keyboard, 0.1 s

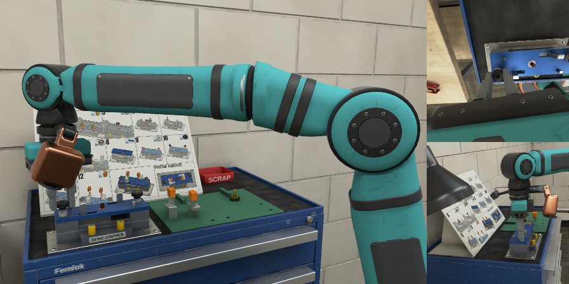R -295 245 681, 0 100 0, 82 0 57, 23. Camera 323, 0 18 98, 100 -1 0

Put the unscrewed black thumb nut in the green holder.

> r4 x23
